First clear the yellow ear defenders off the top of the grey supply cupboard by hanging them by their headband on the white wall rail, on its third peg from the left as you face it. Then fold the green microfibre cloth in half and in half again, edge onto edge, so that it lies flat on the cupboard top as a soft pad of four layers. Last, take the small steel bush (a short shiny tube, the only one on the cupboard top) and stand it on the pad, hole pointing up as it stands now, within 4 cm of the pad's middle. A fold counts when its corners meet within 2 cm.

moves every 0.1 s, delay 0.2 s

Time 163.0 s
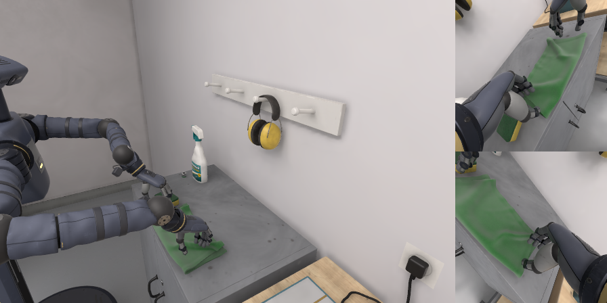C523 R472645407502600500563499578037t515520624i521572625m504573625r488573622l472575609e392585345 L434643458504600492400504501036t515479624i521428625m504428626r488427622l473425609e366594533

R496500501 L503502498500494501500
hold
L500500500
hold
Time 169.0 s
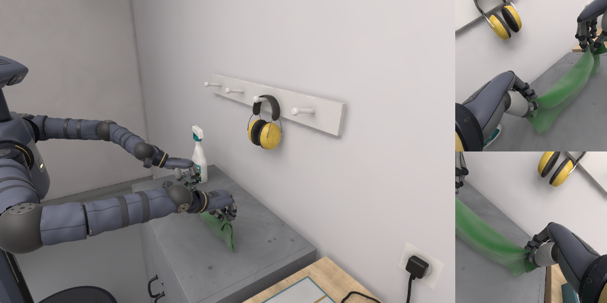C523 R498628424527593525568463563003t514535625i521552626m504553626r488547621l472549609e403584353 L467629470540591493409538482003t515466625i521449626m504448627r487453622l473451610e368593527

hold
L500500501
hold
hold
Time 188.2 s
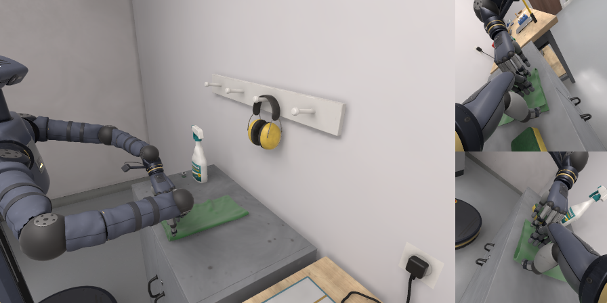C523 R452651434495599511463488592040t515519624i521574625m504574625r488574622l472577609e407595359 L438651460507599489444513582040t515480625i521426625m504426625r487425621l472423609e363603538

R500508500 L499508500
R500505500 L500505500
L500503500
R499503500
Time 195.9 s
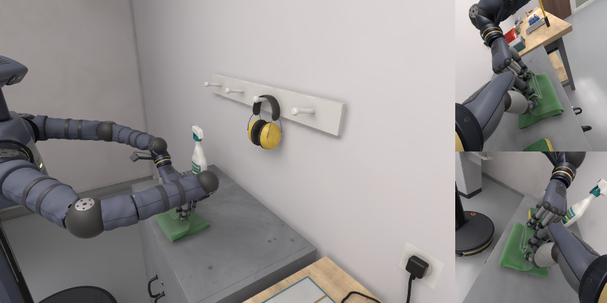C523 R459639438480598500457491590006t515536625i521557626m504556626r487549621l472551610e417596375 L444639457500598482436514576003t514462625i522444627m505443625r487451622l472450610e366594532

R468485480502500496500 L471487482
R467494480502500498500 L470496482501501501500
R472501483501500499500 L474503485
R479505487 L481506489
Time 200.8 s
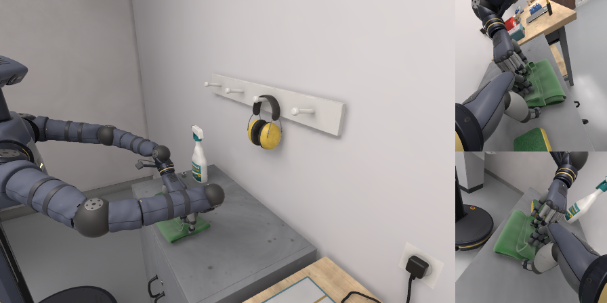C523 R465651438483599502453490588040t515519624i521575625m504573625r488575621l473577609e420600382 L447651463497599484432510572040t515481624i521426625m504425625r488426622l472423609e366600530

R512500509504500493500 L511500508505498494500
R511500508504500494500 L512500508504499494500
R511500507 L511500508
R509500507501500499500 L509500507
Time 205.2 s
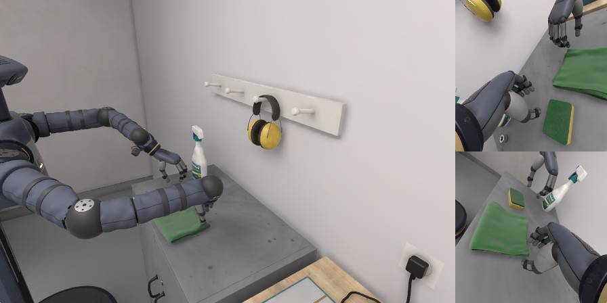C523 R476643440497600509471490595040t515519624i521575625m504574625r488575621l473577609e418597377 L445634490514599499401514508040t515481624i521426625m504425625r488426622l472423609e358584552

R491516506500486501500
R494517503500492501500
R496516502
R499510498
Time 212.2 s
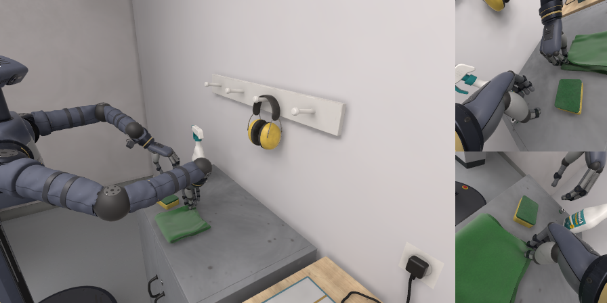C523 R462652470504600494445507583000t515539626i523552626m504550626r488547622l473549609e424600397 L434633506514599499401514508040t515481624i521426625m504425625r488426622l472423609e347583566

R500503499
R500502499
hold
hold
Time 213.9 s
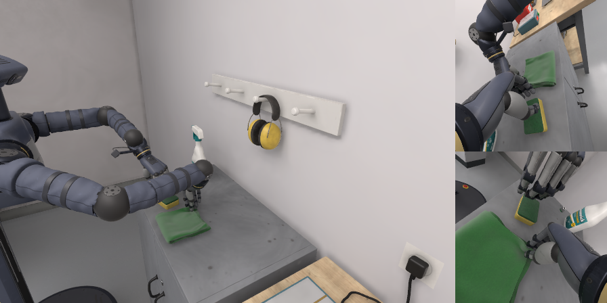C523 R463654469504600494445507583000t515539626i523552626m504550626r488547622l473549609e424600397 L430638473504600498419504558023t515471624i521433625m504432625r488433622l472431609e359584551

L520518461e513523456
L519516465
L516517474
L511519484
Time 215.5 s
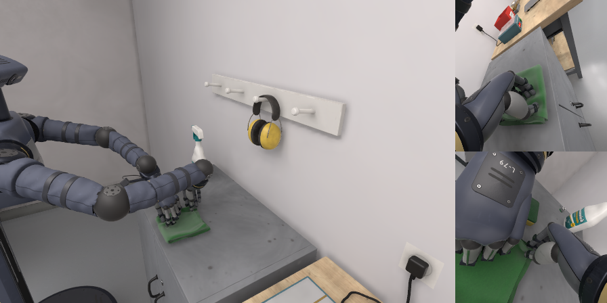C523 R463653469504600494445507583000t515539626i523552626m504550626r488547622l473549609e424600397 L443655448503600498425503566018t516469623i521437625m504435625r488439622l472438609e368599521

R503498496
R504500496
R504501496 Ll500501500
R503502496
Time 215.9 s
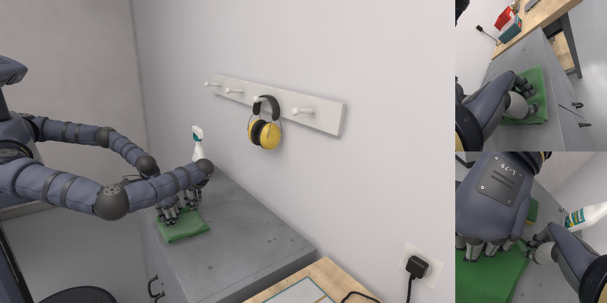C523 R464652468504600494445507583000t515539626i523552626m504550626r488547622l473549609e424600397 L443655448503600498425503566019t515470624i521436625m504435625r488440622l472438609e368599521

R502503497
R501503498 Lt500502500
R501503500
R501502500
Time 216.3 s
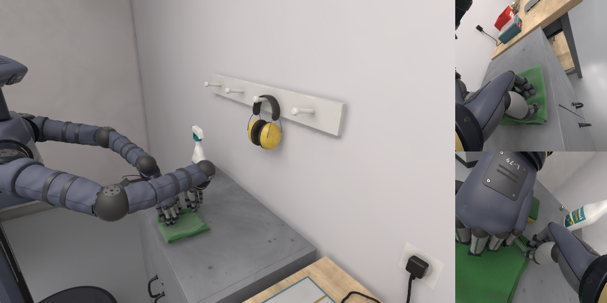C523 R465653466504600494445507583000t515539626i523552626m504550626r488547622l473549609e424600397 L443655448503600498425503566019t515470624i521436625m504435625r488440622l472439609e368599521

hold
hold
L500493501
L499483503
L495475509
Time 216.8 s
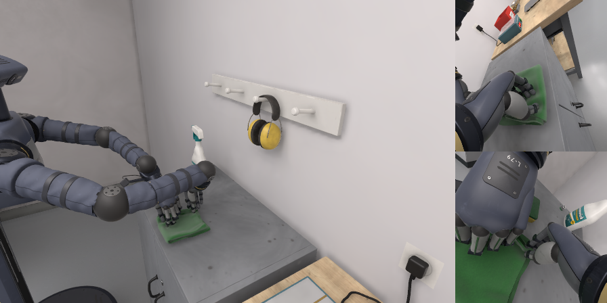C523 R465654466504600494445507583000t515539626i523552626m504550626r488547622l473549609e424600397 L443655448503600498425503566020t515470624i521436625m504435625r488440622l472439609e368599521

L491472517500499500500e498483524
L486473527499494499500t500501501i500498501m500498501r500493499l500493500e493480538
L482479533499490498500
R500499500 L487489523499492499500i500498500r500494500l500494500
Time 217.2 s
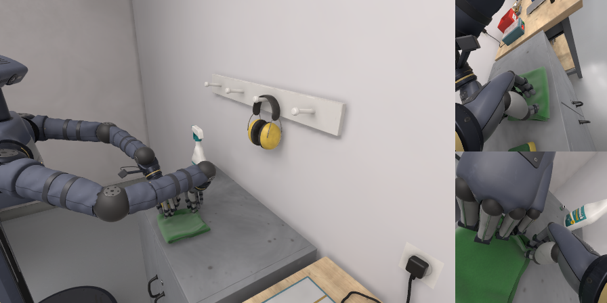C523 R466654466504600494445507583000t515539626i523552626m504550626r488547622l473549609e424600397 L441646452503600498425503566021t515472624i521436625m504435625r488441622l472439609e367594527

R500499500 L495496508
L500500500
hold
hold
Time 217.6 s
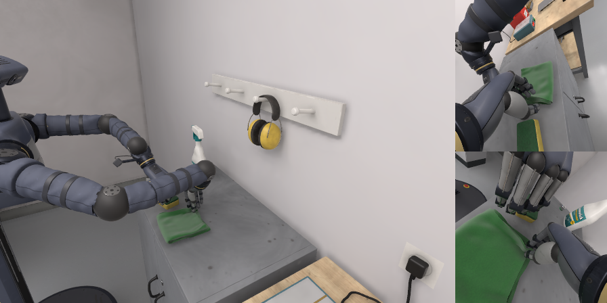C523 R465653466504600494445507583000t515539626i523552626m504550626r488547622l473549609e424600397 L436640461505600497419506558024t515473625i521434625m504434626r488434622l472432609e364590539

hold
R500496500 L495496511500496499500
R500492500 L490492522499492498500
R500489500 L487489531499489498500
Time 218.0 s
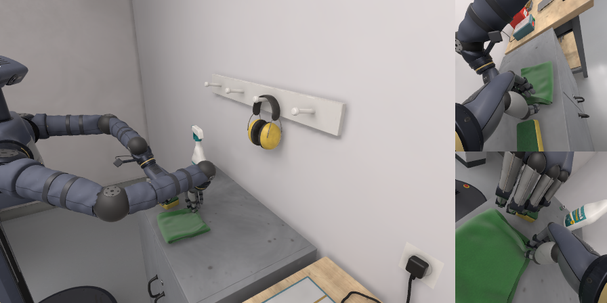C523 R466653466504600494445507583000t515539626i523552626m504550626r488547622l473549609e424600397 L436640461505600497419505558024t515473625i521434625m504433626r488434622l472432609e364590539

R499488501 L487489535498487498500
R500488501 L489490538498487498500
R501488500 L492492538499487498500e483494527
R501488499 L495494537499487498500e484494523
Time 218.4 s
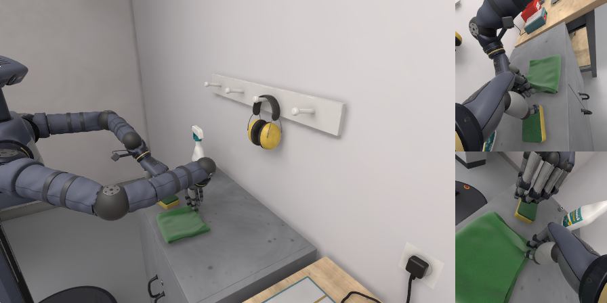C523 R466650466504600494445507583000t515539626i523552626m504550626r488547622l473549609e424599396 L432636472508600497411509545024t515473625i521434625m504433626r488434622l472432609e359588551

R500488499 L497496536499488498500
R500490500 L498497532499490499500
R500493501 L499498525500492499500
R500496500 L500498514500495499500
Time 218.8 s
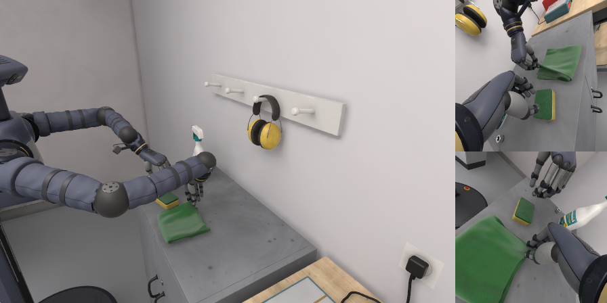C523 R466644466504600494445507583000t515539626i523552626m504550626r488547622l473549609e425596396 L429633488512599496405513527024t515473625i521434625m504433626r488434622l472432609e351586562

hold
L500500500
R500500500
R500500501
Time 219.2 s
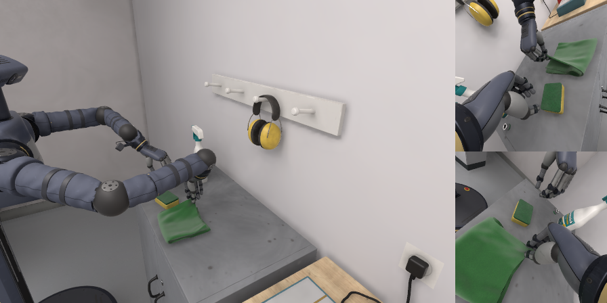C523 R466643466504600494445507583000t515539626i523552626m504550626r488547622l473549609e425596396 L429632495514599497403514520024t515473625i521434625m504433626r488434622l472432609e348587565

R500503503500501500500
R501507504500502500500
R501511504500503500500
R502512505501504500500
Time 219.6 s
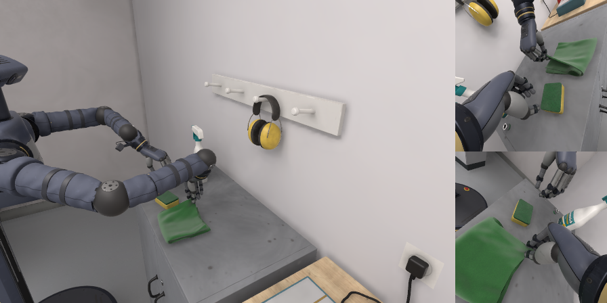C523 R466643466504600494446507584000t515539626i523552626m504550626r488547622l473549609e425596397 L429633495514599497403514520024t515473625i521434625m504433626r488434622l472432609e348587565

R501513505501504500500
R501513505501504500500
R501512505500503500500
R501512504500503500500
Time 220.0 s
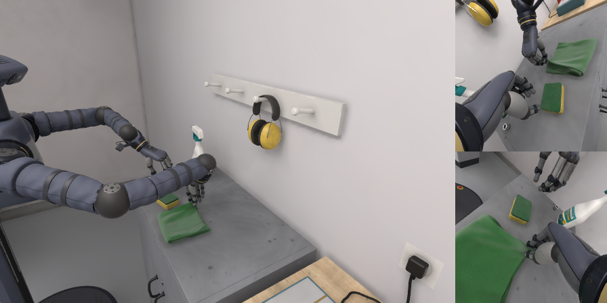C523 R467648468503600495450506586000t515539626i523552626m504550626r488547622l473549609e424598397 L429633495514599497403514520024t515473625i521434625m504433626r488434622l472432609e348587565

R500510503
R500507501
hold
R500501500
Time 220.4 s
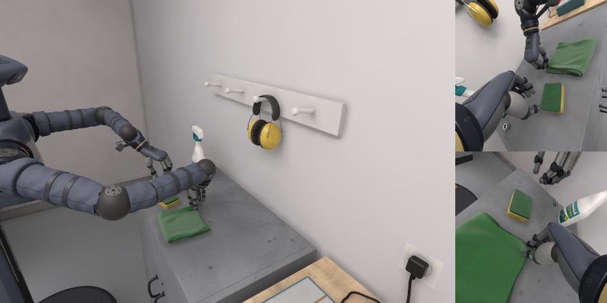C523 R467653470502600495454506588000t515539626i523552626m504550626r488547622l473549609e424601398 L429633495514599497403514520024t515473625i521434625m504433626r488434622l472432609e348587565

hold
hold
R499501501t501514495i498492497m500499498r500502500l499502500
R499501502t500502498i499502500m500507500r499511501l498508501
R498501503t500490499i499513500m500517501r499519500l498519501
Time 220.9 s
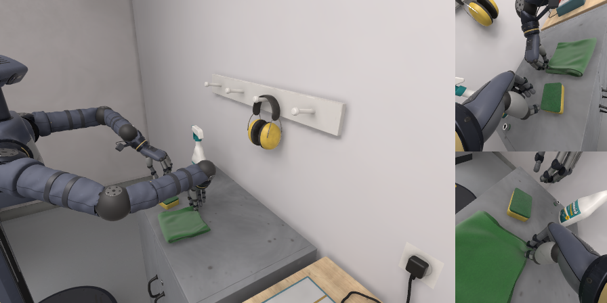C523 R467654470503600495454506588000t515539626i523552626m504550626r488547622l473549609e424601399 L429633495514599497403514520024t515473625i521434625m504433626r488434622l472432609e348587565

R498501503t500485499i499512499m500513500r500516500l500520500
R498501504t500484499i499516499m500512499r501508499l501513499
R498500504t500488499i500509499m500506499r501507500l501506499
R498500503t500492499r500505500l501502499
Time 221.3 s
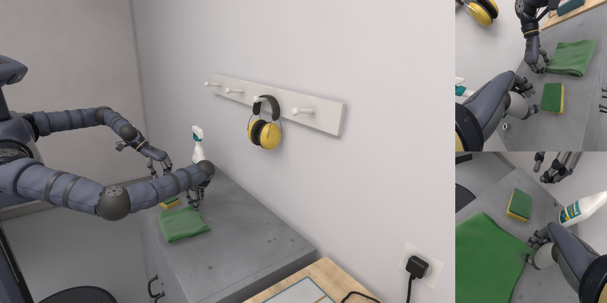C523 R466654471503600495454506588020t515529624i521563625m504565625r487565622l471568610e424601399 L429633495514599497403514520024t515473625i521434625m504433626r488434622l472432609e348587565

R498499503t500495500
R499497502i500500501
R499493502t501500501
R499484501t501504501i500499500
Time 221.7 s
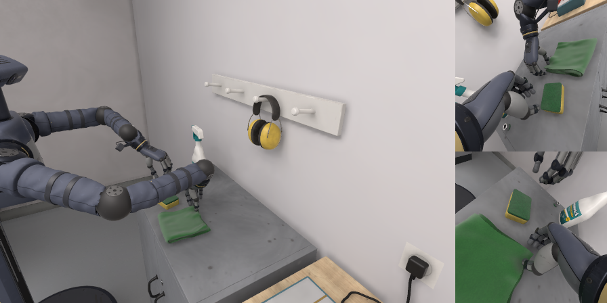C523 R466654473503600495454506588035t515520623i521570625m504570625r487570622l472571609e424602400 L429633495514599497403514520024t515473625i521434625m504433626r488434622l472432609e348587565

R500475498500501500500t500505501
R504468492501505500500e501484488
R507467483502510500500
R511473472503515500500
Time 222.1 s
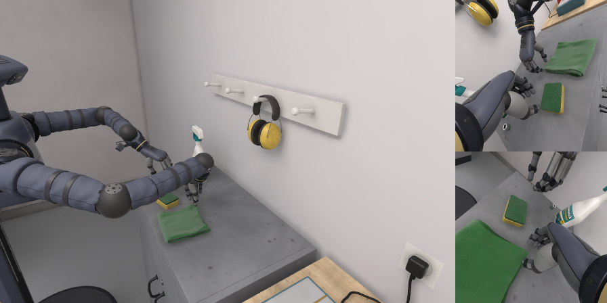C523 R466646473503600495455506589032t515523624i521569625m504570625r487570622l472571609e425599399 L429633495514599497403514520024t515473625i521434625m504433626r488434622l472432609e348587565

R515483463503518501500
R517492458503519501500
R518496458504519501500
R518497458504519500500
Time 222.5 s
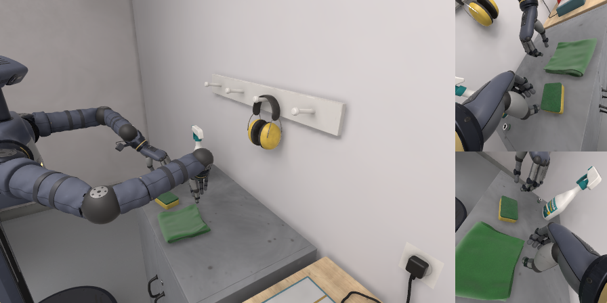C523 R471637460501600498476502597030t515524625i521569625m504570625r487570622l472571609e423595387 L429633495514599497403514520024t515473625i521434625m504433626r488434622l472432609e348587565

R517497457503518500500e486495470
R516496458503518500500e486493472
R516497460503518500500
R514498465502516500500
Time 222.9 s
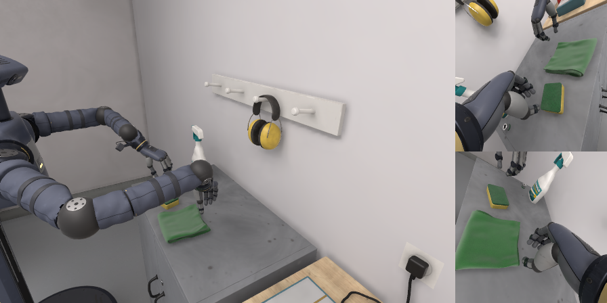C523 R479635442501600503503497600030t515524625i521569625m504570625r487570622l472571609e417594373 L429633495514599497403514520024t515473625i521434625m504433626r488434622l472432609e348587565

R512498472502512500500
R507499484501507500500
hold
hold
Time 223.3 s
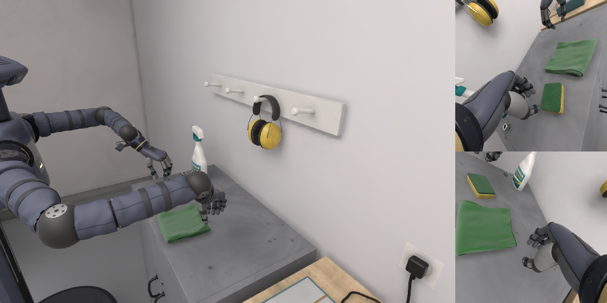C523 R484634429502600507524493597030t515524625i521569625m504570625r487570622l472571609e412592365 L429633495514599497403514520024t515473625i521434625m504433626r488434622l472432609e348587565

hold
hold
R496502509499495500500 L500500505500496500500t500503500i500497501m500497500r500496500l500496500
R492504519498490500500 L500500511500491500500t500512500i500489501m500489500r500489500l500488500
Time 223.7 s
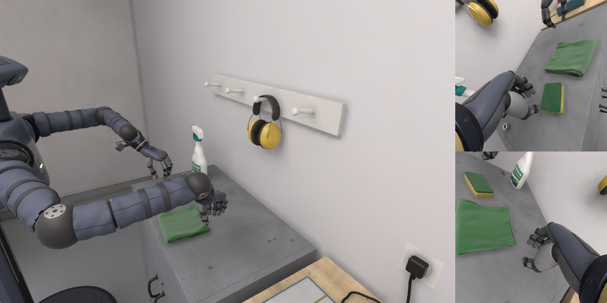C523 R485634428502600507525493597030t515524625i521569625m504570625r487570622l472571609e411592364 L429633495514599497403514520024t515473625i521434625m504433626r488434622l472432609e348587565

R489505527497486500500 L500501516500487500500i500489500m500489500r500489500
R488506530497484500500 L500501519500484500500r500492500l500492500e499498501
R487507531497483500500 L499501520501482500500e500497500
R486507531497483500500 L499501521501482499500e499500501
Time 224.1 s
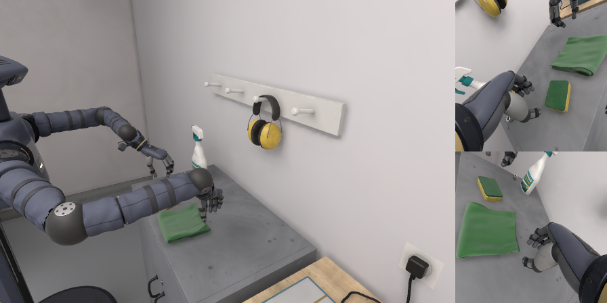C523 R481636436501600504510496599030t515524625i521569625m504570625r487570622l472571609e414593368 L429633500514599499401514506044t515483625i521423626m504423626r487423622l472421609e347587566

R486507532496482500500 L500502522500482499500e499501501
R486507533496482500500 L501502523500481500500
R486509533496482499500 L501501523501481500500
R487511531497483499500 L501502522501481500500
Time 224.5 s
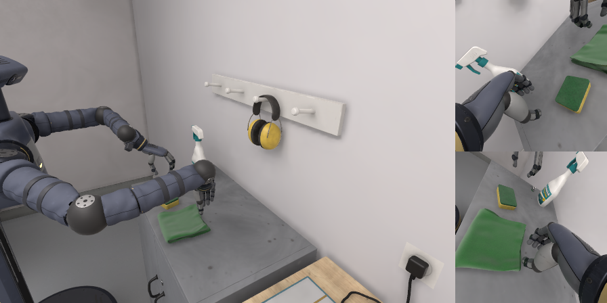C523 R475639450501600499484501599030t515524625i521569625m504570625r487570622l472571609e419595378 L429633509515599503403515479047t515484625i521422625m504422626r487421622l472419609e347587567

R488514528497484500500 L502502521501481500500
R490518524497485500500e507503527 L503502521500481500500
R492523519498491500500 L504503521500482499500
R494525514 L505503522501481499500e506500493
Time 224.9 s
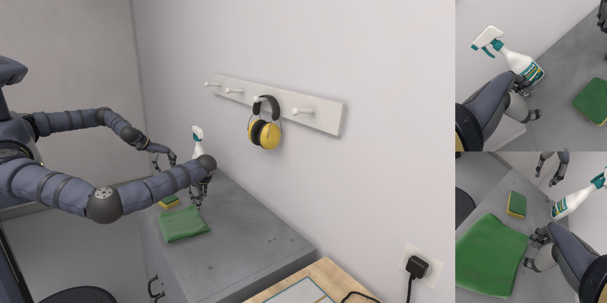C523 R470645462503600494460506591030t515524625i521569625m504570625r487570622l472571609e423597390 L430634519513599508413515453047t515484625i521422625m504422626r487421622l472419609e348588565

R496523508 L506504520501481500500e508498491
R498516504 L508504518501481500500
R499509501 L510505518501481500500
L513505518501482500500
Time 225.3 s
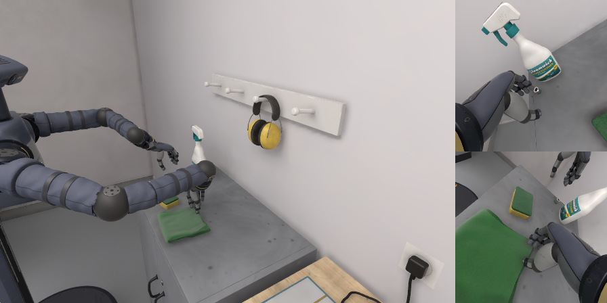C523 R468654467503600493455507589030t515524625i521569625m504570625r487570622l472571609e424600396 L432636528511599512429516431047t515484625i521422625m504422626r487421622l472419609e350588563

R500499501m500500501 L514507517500482500500
R500494500i500502501 L515507516500482499500
R501485499 L515507515501484499500
R502479497 L513507515501488500500
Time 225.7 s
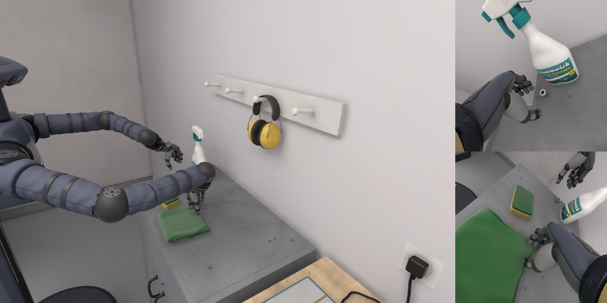C523 R468655468503600493456507589030t515524625i521568625m504569625r487570622l472571609e424601397 L437638536508599514451516414047t515484625i521422625m504422626r487421622l472419609e355590556

R501484498 L513508515500493500500
L512508515
Ri500499500 L507505510
L503502504
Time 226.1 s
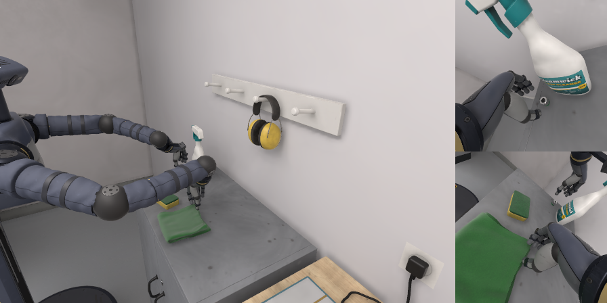C523 R468648467503600494456507589031t515524625i521570626m504570626r487570622l472571609e424599396 L443642543505599516465517408047t515484625i521422625m504422626r487421622l472419609e359592549

hold
hold
hold
hold
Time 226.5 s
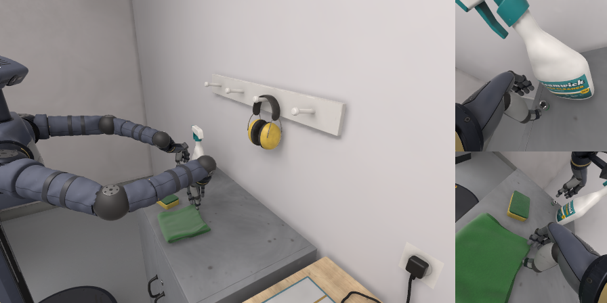C523 R468648467503600493456507589030t515524625i521569626m504570626r487570622l472571609e424599396 L444643544506599516464517408047t515484625i521422625m504422626r487421622l472419609e360593548

R503489494501504500500 L500507500
R506478487502509500500 L501514500e501504497
R510473477503513500500 L501517500
R511476470504515501500 L501515500
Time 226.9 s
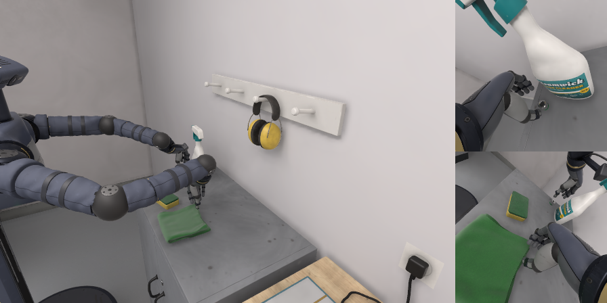C523 R469645466503600494459506591030t515524625i521569626m504570626r487570622l472571609e424598395 L445645544506599516464517408047t515484625i521422625m504422626r487421622l472419609e360594548

R514482464504517501500 L501514500
R515488461504517501500e488494468 L501512500
R515493459503517501500e487492469 L500511500
R516495459503517500500 L500510500
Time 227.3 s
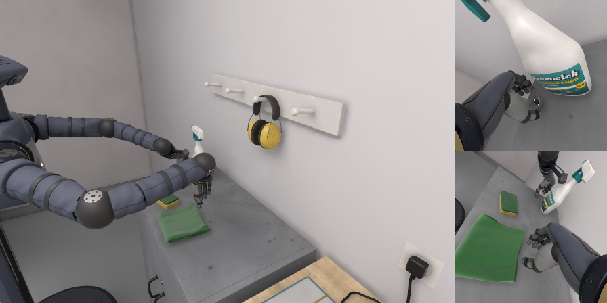C523 R474636452501600499481501598030t515524625i521569626m504570626r487570622l472571609e421595383 L445651544506599516464517408047t515484625i521422625m504422626r487421622l472419609e360596547

R515495459503516500500 L500508500
R515495460503516500500 L500506500
R513496465503514500500 L500504501
R511497471503512500500 L499503501
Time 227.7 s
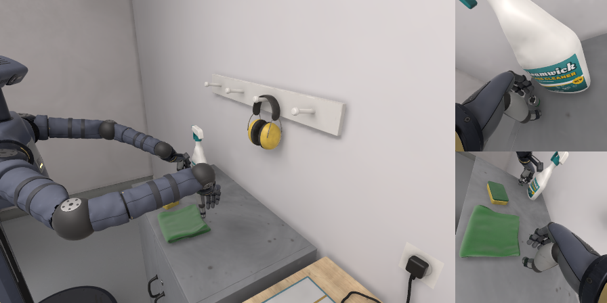C523 R481634435501600504505496600030t515524625i521569626m504570626r487570622l472571609e416593371 L445655544506599516464517408047t515484625i521422625m504422626r487421622l472419609e360599546

R506499483501507500500
hold
R500499501500500500500 L500500500
hold
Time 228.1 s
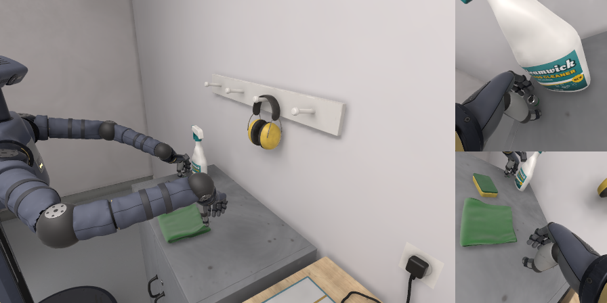C523 R485633425501600507520493598030t515524625i521569626m504570626r487570622l472571609e412592365 L445656544506599516464517408047t515484625i521422625m504422626r487421622l472419609e360600546

Lt500494500i500504500m500505500r500504500l500503500
Li500505500m500506500r500505500l500504500
Lt500494500i500505500m500506500r500505500
Lt500495500i500505500m500506500r500505500l501504500
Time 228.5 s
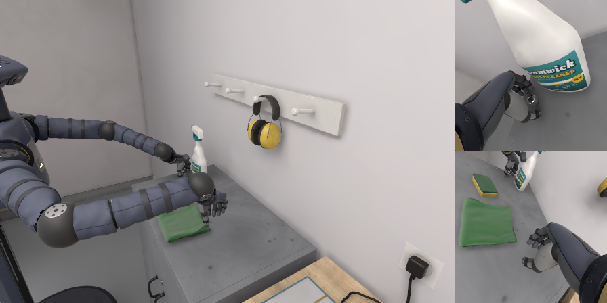C523 R485633425501600507520493598030t515524625i521569626m504570626r487570622l472571609e412592365 L445656545506599516464517408042t515482625i521424625m504424626r487423622l472420609e360600546

Lt500495500i500505500m500506500r500505500l501504500
Lt500495500i500505500m500506500r500505500l500504500
Lt500495500i500505500m500506500r500505500l500504500
Lt500494500i500505500m500506500r500505500l500504500
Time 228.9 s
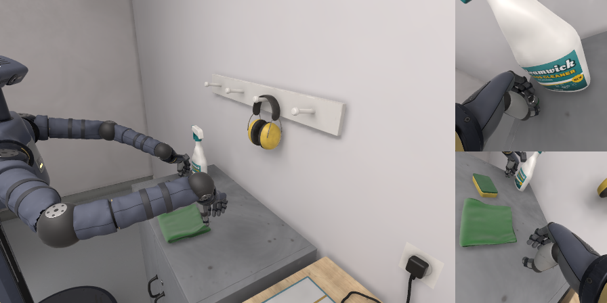C523 R485633425501600507519493598030t515524625i521569626m504570626r487570622l472571609e412592365 L445656545506599516464517408029t515475625i521431625m504432626r488430622l473426609e360600546

Lt500495500i500505500m500506500r500505500l500504500
Lt500499499i500505500m500501499r500505500l500505500
Lt500500499i500505500r500505500l500505500
Li500506500r500506500l500506500
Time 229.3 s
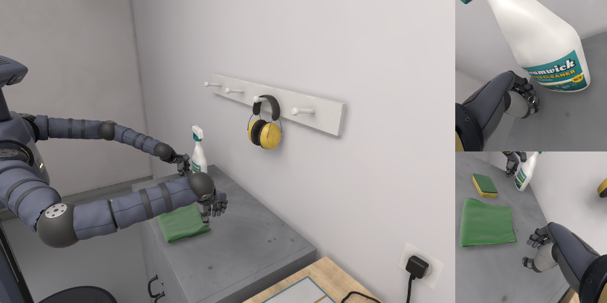C523 R485633425501600507519493598030t515524625i521569626m504570626r487570622l472571609e412592365 L445656544506599516464517408019t515471625i521437625m504437627r488436622l472430610e360600546

Lt500495499i500501499m500502499r500505500l500509500
Lt501489497i500502498m500504499
Lt501487497i500503498
Li500505499
